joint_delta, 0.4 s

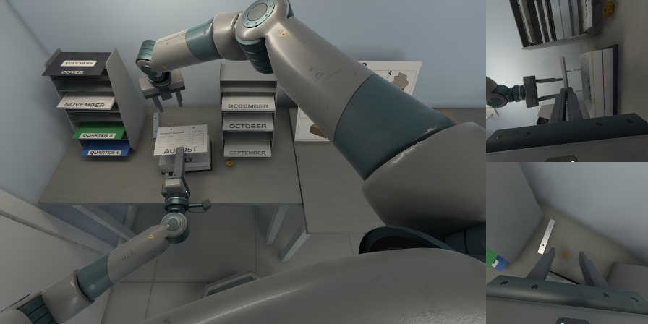R joints 91 -2 -120 54 -91 53 -121, 817 34 142, 37 2 -93, 6 -100 1, 61. L joints 23 27 -73 106 -62 -59 3, 613 36 112, 98 -22 0, 0 0 -100, 6. Torso joints 742. Base. Camera 124 -21 715, 53 -18 -83, -31 -95 0

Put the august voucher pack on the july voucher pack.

L498499500494493502507494 B500500500
